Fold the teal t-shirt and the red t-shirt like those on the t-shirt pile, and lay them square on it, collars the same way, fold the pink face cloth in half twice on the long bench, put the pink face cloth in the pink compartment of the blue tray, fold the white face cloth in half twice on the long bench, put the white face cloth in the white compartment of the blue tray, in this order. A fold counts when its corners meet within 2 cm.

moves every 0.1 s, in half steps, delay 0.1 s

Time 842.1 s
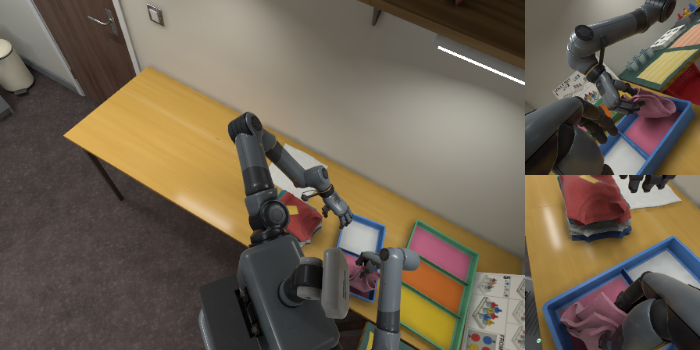C559 R634798314479585451478544587005t517536624i524557625m506557625r487550621e620758234 L605778360521596483426527562060t517491624i527416625m506415625r484415621e507689399

R496518523497500492500
R494522524499502492500
R495524521499502492500
R494522519499504492500
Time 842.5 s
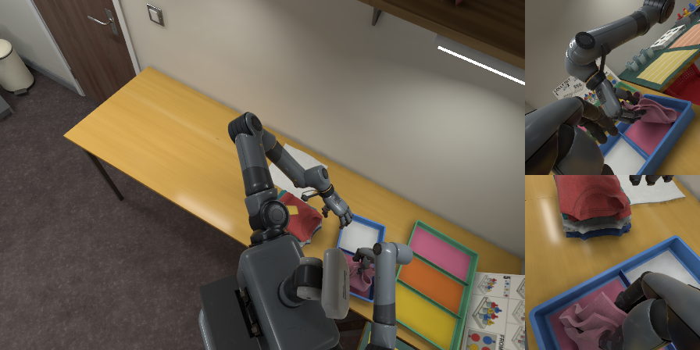C559 R633802318484585450480547586005t517536624i524557625m506557625r487550621e620758238 L605778360521596483426527562060t517491624i527416625m506415625r484415621e507689399

R495518517499504492500
R498514511500504494500
R499510509501502496500
hold
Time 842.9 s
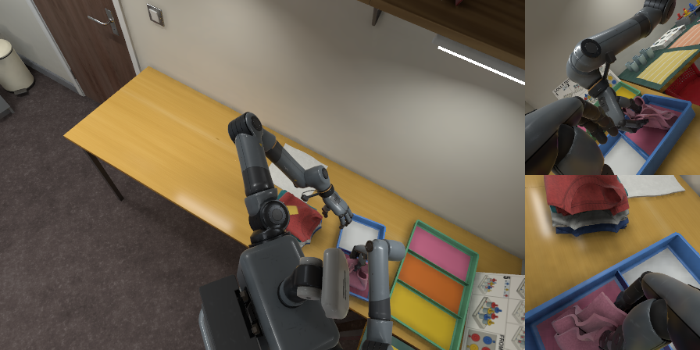C559 R632807322487585450485548586005t517536624i524557625m506557625r487550621e618758241 L605778360521596483426527562060t517491624i527416625m506415625r484415621e507689399

hold
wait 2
R500500500
hold
R501492497501500502500t502522492
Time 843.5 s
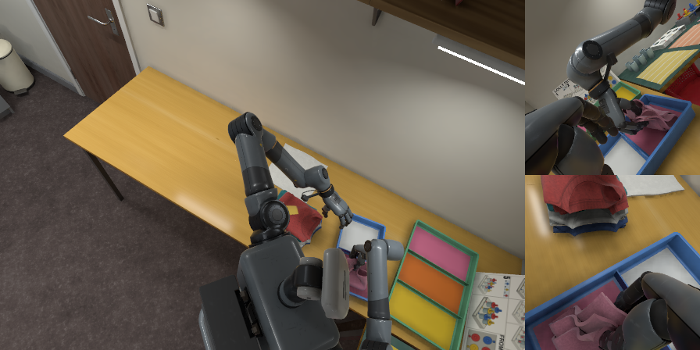C559 R632807323487586450486548586005t517536624i524557625m506557625r487550621e618758241 L605778360521596483426527562060t517491624i527416625m506415625r484415621e507689399

R502484495502500506500
R503472490503500509500
R503460486504500511500
R503454486504500511500
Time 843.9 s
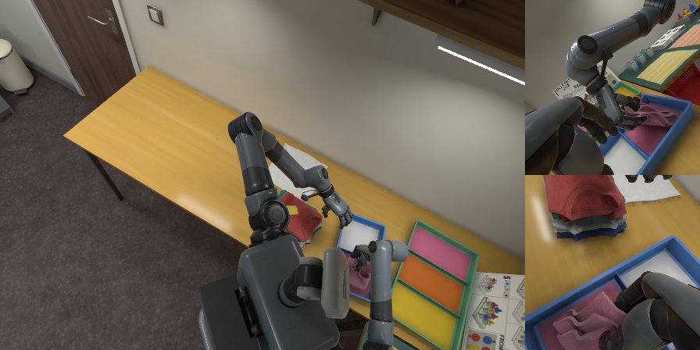C559 R633803321483586452484546587005t517536624i524557625m506557625r487550621e619758240 L605778360521596483426527562060t517491624i527416625m506415625r484415621e507689399

R503452484505498509500
R500452483507500506500
R495452481506502504500t502523491i499486495m500492497
R492450477508502504500
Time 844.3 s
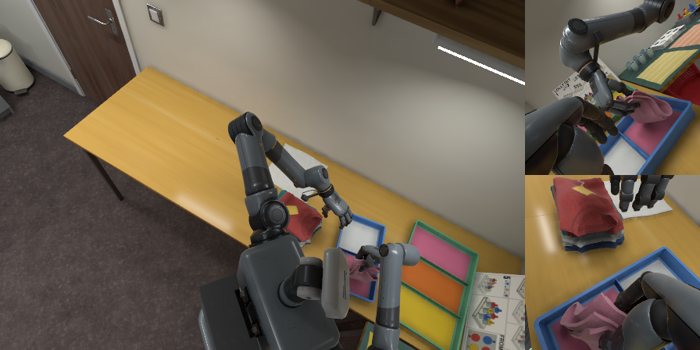C559 R633793318479587456482541589005t517536624i524557625m506557625r487550621e620757236 L605778360521596483426527562060t517491624i527416625m506415625r484415621e507689399

R491450476507502502500
R492456471507504502500t502527489i499484494m500491496e506496464
R488464468505504502500t503531486i499482492m500490495e511488455
R485472465505504502500t504534484i498480491m500489495e506492453
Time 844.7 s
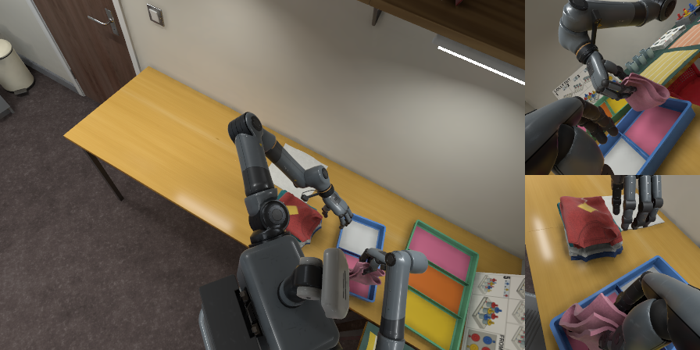C559 R631783313477589462483535592005t517536624i524557625m506557625r487550621e621757230 L605778360521596483426527562060t517491624i527416625m506415625r484415621e507689399

R482480464504504501500t505537481i498478490m500488494
R481486460504506499500t505540479i498476489m500487494
R480488458504506499500
R480490458502504499500
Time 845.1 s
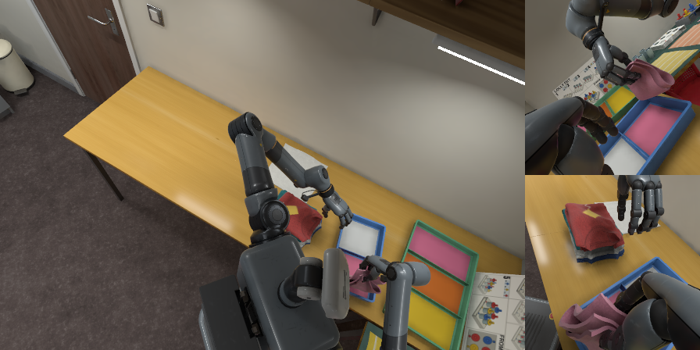C559 R627779304476591466487532594004t517537624i524557625m506557625r487550621e620757219 L605778360521596483426527562060t517491624i527416625m506415625r484415621e507689399

R481492460501504497500
R484498461501504497500r500499500
R485504465499504498500m500486493
R486510467499502498500
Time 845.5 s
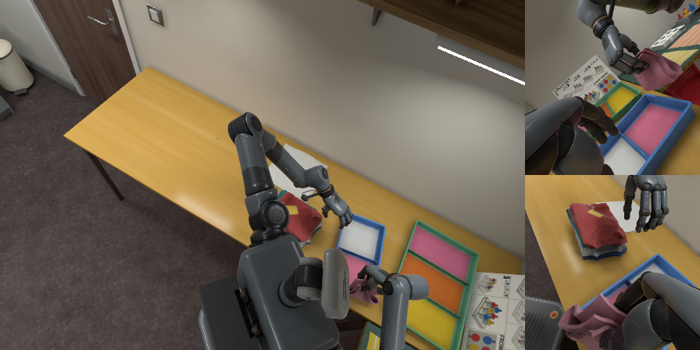C559 R623778296477592468491530595004t517537624i524557625m506557625r487550622e616759210 L605778360521596483426527562060t517491624i527416625m506415625r484415621e507689399

R485514469499502498500
R488518474499502498500
R491520482499500496500t505537482i498478490m500487494
R497524491t505537481
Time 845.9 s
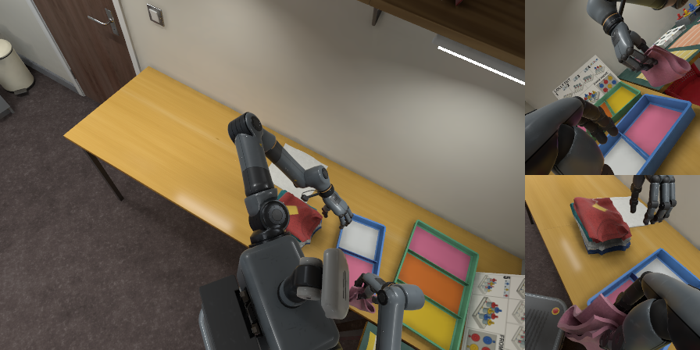C559 R620781290478592468493531595004t517537624i524557625m506557625r487550622e612760203 L605778360521596483426527562060t517491624i527416625m506415625r484415621e507689399

R499528498499500496500t504530486i498482492m500489495
R501532504499500496500t502523491i499486494m500491496
R499534504497498497500t502521492i499487495m500492496
R498532507497498497500
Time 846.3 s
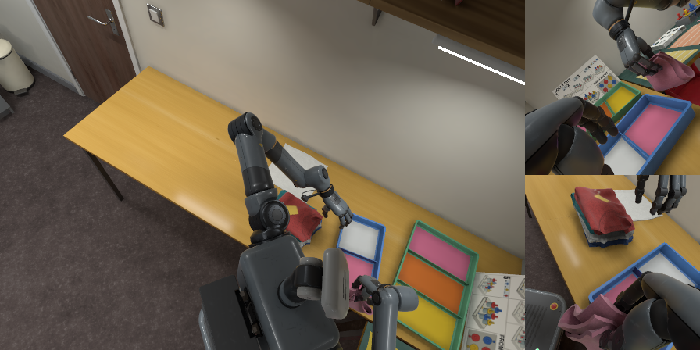C559 R620787290480592467493532594005t517536624i524557625m506557625r487550622e610761201 L605778360521596483426527562060t517491624i527416625m506415625r484415621e507689399

R500530506497500497500m500492497
R501526508497500497500
R500522513496500499500
R504518516496500499500
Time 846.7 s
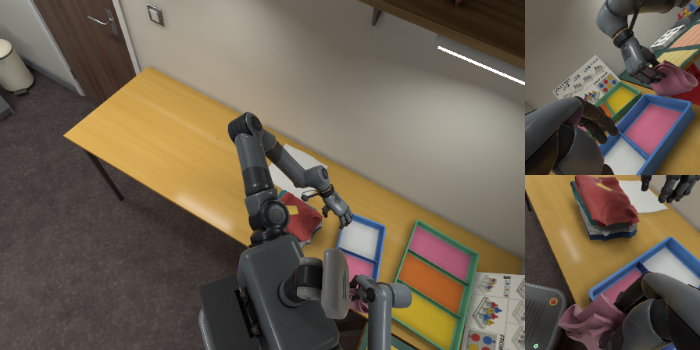C559 R620794291482592464493535593005t517536624i524557625m506557626r487550622e609761202 L605778360521596483426527562060t517491624i527416625m506415625r484415621e507689399

R507518519496500499500
R506516523494500500500
R506516528494500500500
R508516529493500498500
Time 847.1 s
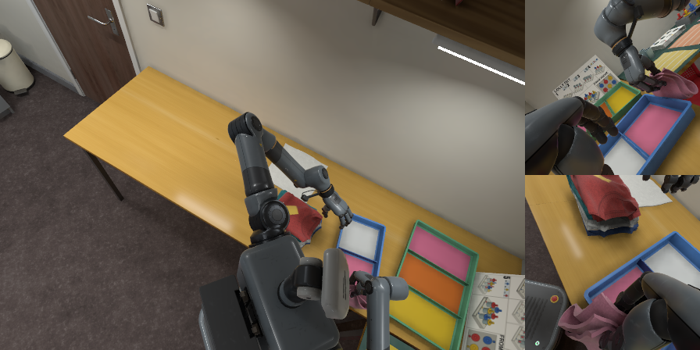C559 R622797296482590460493539592005t517536624i524557625m506557626r487550622e611762207 L605778360521596483426527562060t517491624i527416625m506415625r484415621e507689399

R510516526493500498500
R508516527495500498500
R508518527495500498500
R508520529493500498500
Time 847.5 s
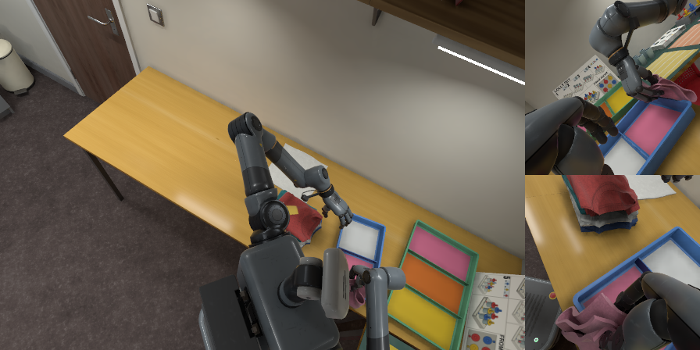C559 R623801301483588456494543590005t517536624i524557625m506557625r487550622e614762215 L605778360521596483426527562060t517491624i527416625m506415625r484415621e507689399

R510520528492502496500
R510520528494502496500
R508518527495502498500
R505514519497500497500
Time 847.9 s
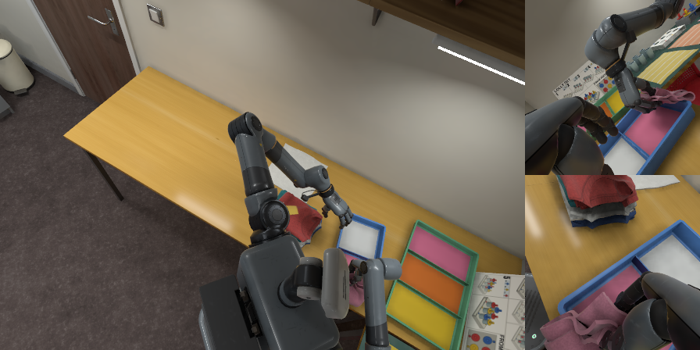C559 R626805307484586452496548587005t517536624i524557625m506557626r487550622e616762222 L605778360521596483426527562060t517491624i527416625m506415625r484415621e507689399

R505510513497500497500
hold
hold
R500500500
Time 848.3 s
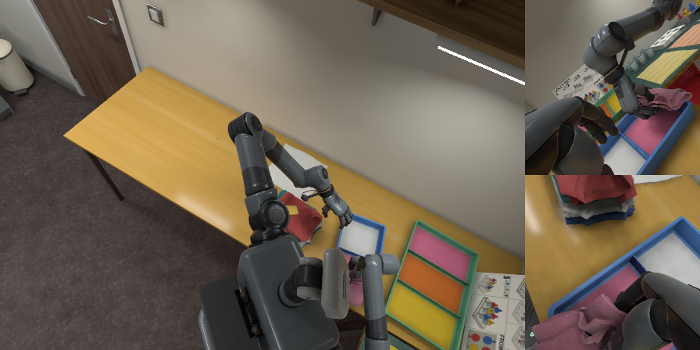C559 R626807310485585450497550586005t517536624i524557625m506557626r487550622e617761227 L605778360521596483426527562060t517491624i527416625m506415625r484415621e507689399

hold
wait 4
R501504502
R502506506
R506510511499500498500
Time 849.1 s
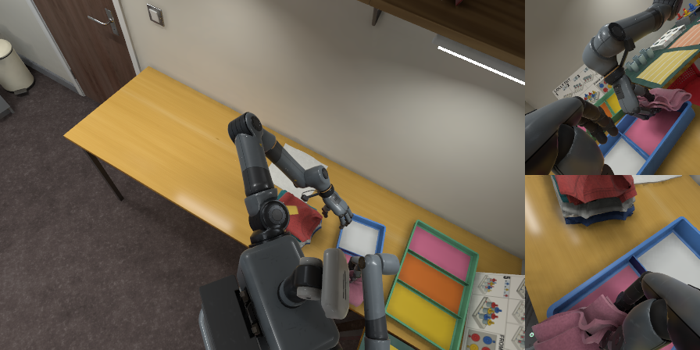C559 R626808310485585450497550586005t517536624i524557625m506557626r487550622e617761227 L605778360521596483426527562060t517491624i527416625m506415625r484415621e507689399

R507512514499502496500
R509516518499502496500
R509516520499500496500
R511516519501500496500
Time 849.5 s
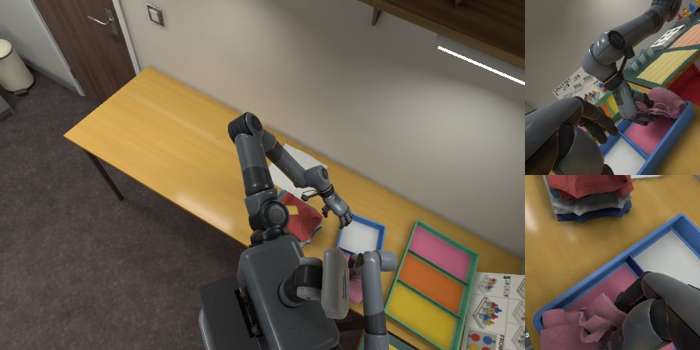C559 R628811313486585449498551586005t517536624i524557625m506557626r487550622e617761230 L605778360521596483426527562060t517491624i527416625m506415625r484415621e507689399

R513512517501500496500
R509510514501502496500
R509508514501502496500
R509510514501502496500
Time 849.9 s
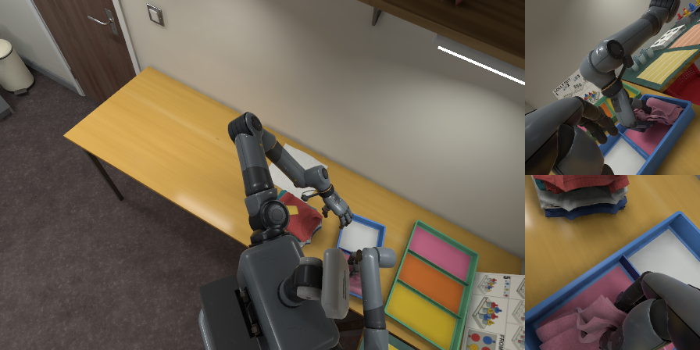C559 R631813317488585449501551586005t517536624i524557625m506557626r487550622e617761234 L605778360521596483426527562060t517491624i527416625m506415625r484415621e507689399

R508510516501502496500
R508510516501502496500
R508510516502502495500
R506508515502502495500
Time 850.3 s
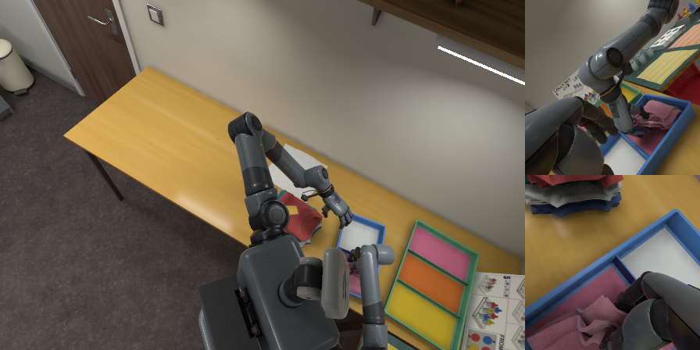C559 R633815320490586450503551586005t516536624i524557625m506557626r487550622e617760237 L605778360521596483426527562060t517491624i527416625m506415625r484415621e507689399

R505506513
R505504509501502497500
R504504505
hold
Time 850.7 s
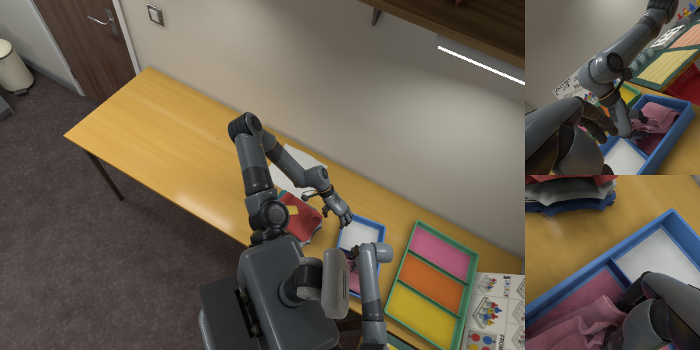C559 R634817323492587451506550587005t516536624i524557625m506557626r487550622e617760239 L605778360521596483426527562060t517491624i527416625m506415625r484415621e507689399

hold
R500500500
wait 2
R497500503
R495500504
R493502505
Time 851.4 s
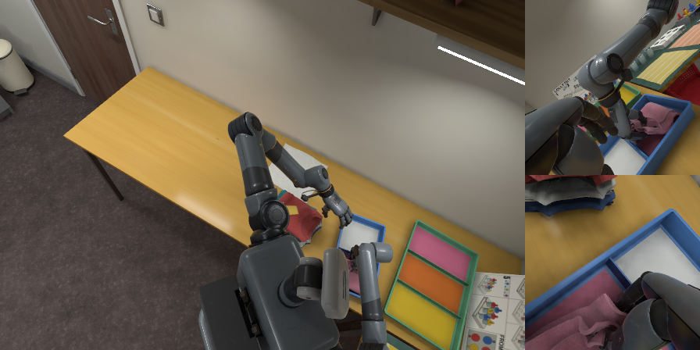C559 R634817323492587451506550587005t516536624i524557625m506557626r487550622e617760240 L605778360521596483426527562060t517491624i527416625m506415625r484415621e507689399

R493502505
R496502506504502499500t502517494i499490496m500494497r500501499
R499500504508504499500t501508497i500496498m500497498r500505500
R501500504512508498500t501498499i500504499m500503499r499510500
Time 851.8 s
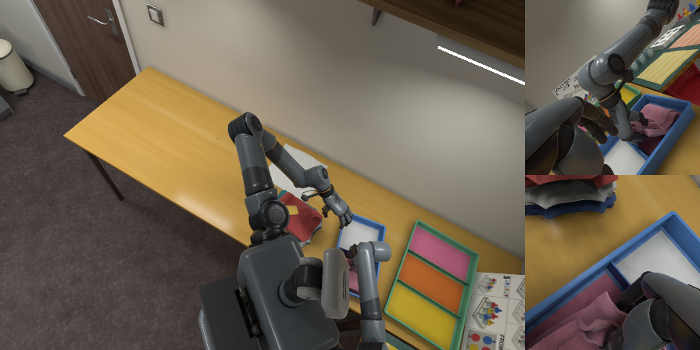C559 R633817325492587452506549587005t516536624i524557625m506557626r487550621e616760240 L605778360521596483426527562060t517491624i527416625m506415625r484415621e507689399

R501498504518510496500t501501499i500500499m500500499r499507500
R501500504522510496500t500496499i500505499m500505498r499509500
R501500504521510494500t500498500i500502500m500503499r500504500
R501498504521510492500t500492500i501508500m500508499r499507500
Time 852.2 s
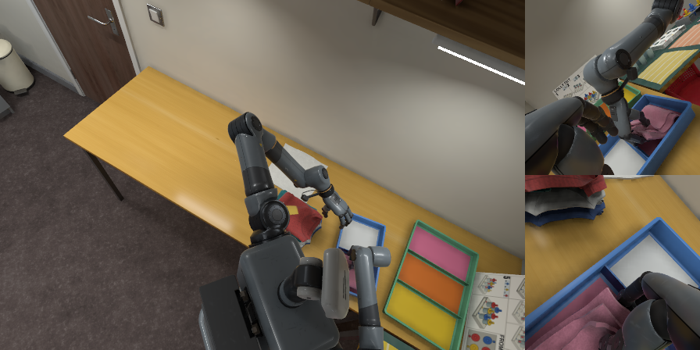C559 R633817326491593463513538592011t517533624i525561625m506561625r486560621e614763235 L605778360521596483426527562060t517491624i527416625m506415625r484415621e507689399

R501498502519510493500t501495500i500504500m500504500r500503500
R501498502520510491500t501490499i501507499m500507500r499507500
R503498501520512491500t500494499i500502500m500503501r500503500
R502498499521510492500t500491499i500504500m500505500r499506500
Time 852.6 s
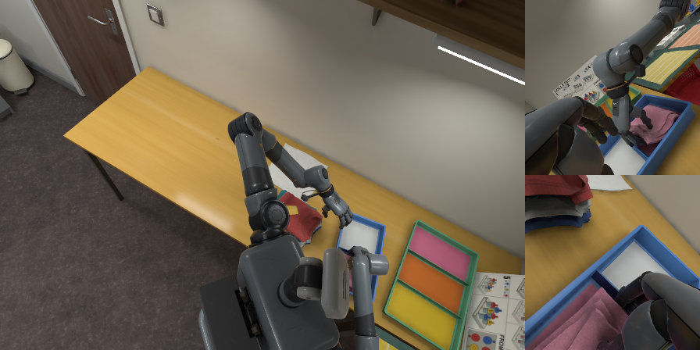C559 R633817327494597478522523595026t517525623i525568624m506567624r486567621e611766228 L605778360521596483426527562060t517491624i527416625m506415625r484415621e507689399

R502496499523508494500t500494500i500503500m500505500
R503494497525508493500t500498501i500504500m500504500r500504500
R503494497526506490500t500499501i500504500m500505500r500504500
R501494497526504490500t500500501
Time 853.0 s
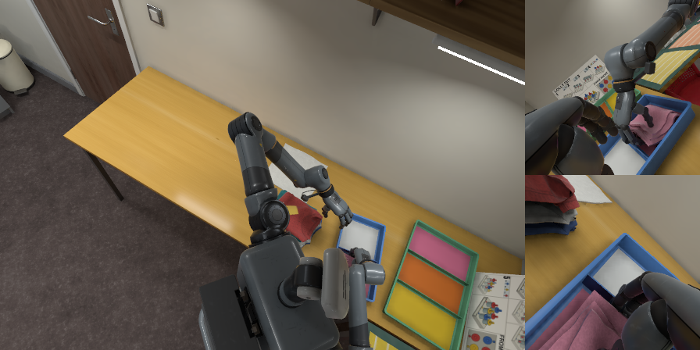C559 R634816328499600495529505595038t517518623i526572624m506573624r485573621e605770220 L605778360521596483426527562060t517491624i527416625m506415625r484415621e507689399

R499494498527504492500t500498500i500504500m500503500r500504500
R500492500527502492500m500502500
R502492499524502491500t500497500i500503500m500502500r500503500
R503492501521500492500t500495500i500504500m500504500r500504500
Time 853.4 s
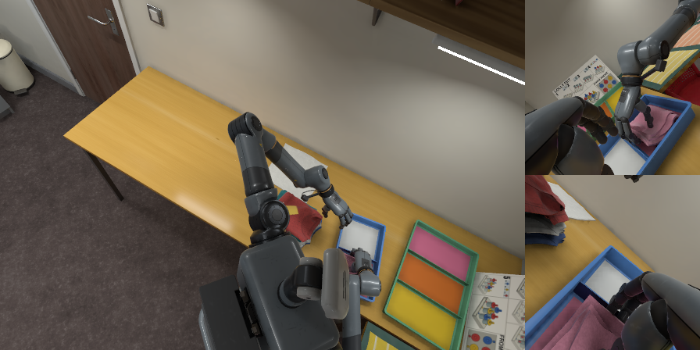C559 R634814328505599515532484594044t517516623i526577624m506577624r485577621e598772213 L605778360521596483426527562060t517491624i527416625m506415625r484415621e507689399

R501492502517500494500t500497500i500503500m500503500r500503500
R500490506513500495500t500495500i500505500m500506500r500505500
R502488510508500497500t500499500i500502500m500503500r500502500
R504486511500500500500t500496500i500505500m500505500r500505500
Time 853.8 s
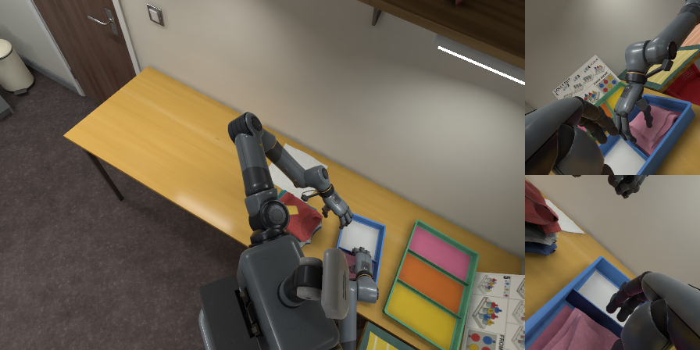C559 R635812329510596527531471591053t517512624i527581624m506581624r484581621e594774210 L605778360521596483426527562060t517491624i527416625m506415625r484415621e507689399

R506484511492502503500t500498500i500502500m500502500r500502500
R509482512489502504500t500496500i500504500m500503500r500504500
R510480509485504506500
R509478501481506507500
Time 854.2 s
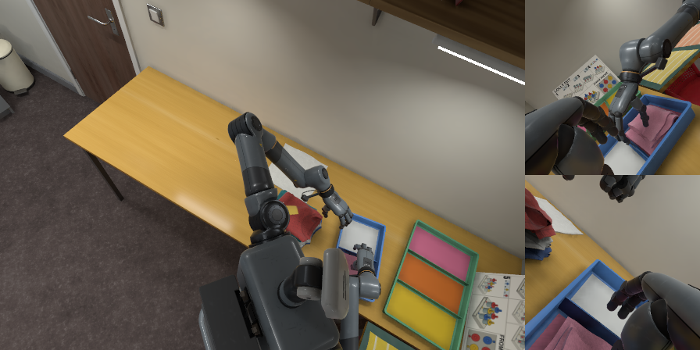C559 R636809331509597524532474591060t517509624i527585624m506585624r484585621e597773213 L605778360521596483426527562060t517491624i527416625m506415625r484415621e507689399

R511474494479508508500
R517470489478510510500
R524466485476510511500
R527468481474512512500
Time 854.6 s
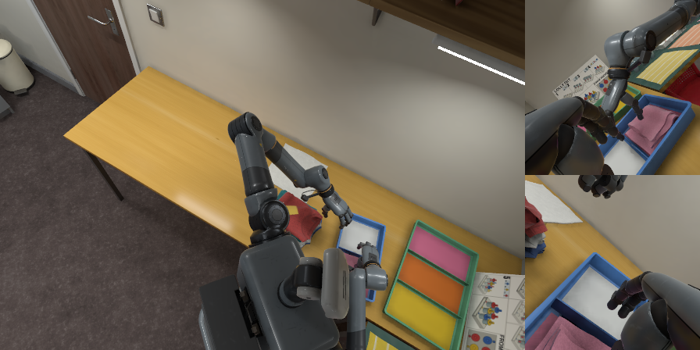C559 R638804330504600509538490592063t517507624i527587624m506586624r484587621e603771218 L605778360521596483426527562060t517491624i527416625m506415625r484415621e507689399

R528470483478512510500
R521478488484508508500
R514486491489506504500
R505492496
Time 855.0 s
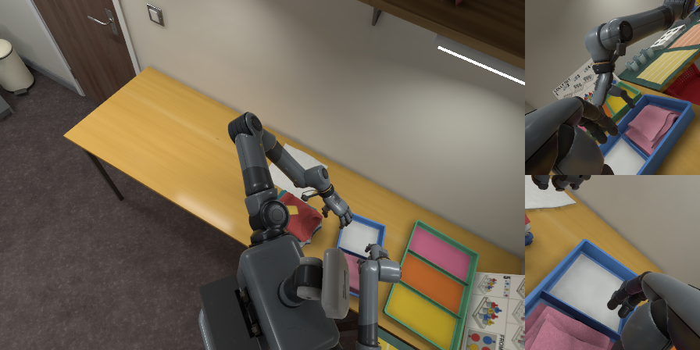C559 R644798326497600493545507589063t517507624i527587624m506586624r484587621e610767223 L605778360521596483426527562060t517491624i527416625m506415625r484415621e507689399

R501498497498500501500
hold
hold
R500500500500496500500
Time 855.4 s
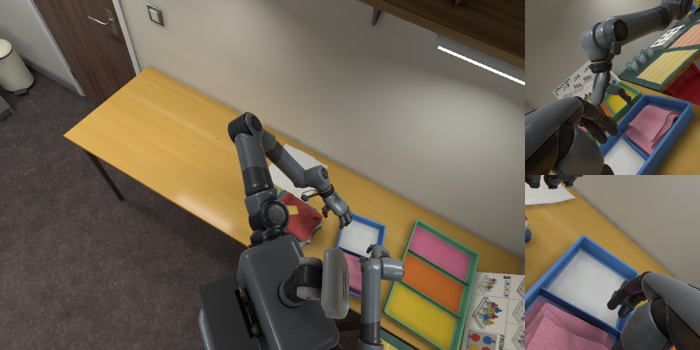C559 R644797325496599491546510588063t517507624i527587624m506586624r484587621e611766224 L605778360521596483426527562060t517491624i527416625m506415625r484415621e507689399

R499500498500492500500t500501500i500499500m500499500r500499500
R501500496500484500500
R502500493500478500500t500502500i500497500m500498500r500498500
R502500493500470500500t500506500i500497500m500499500
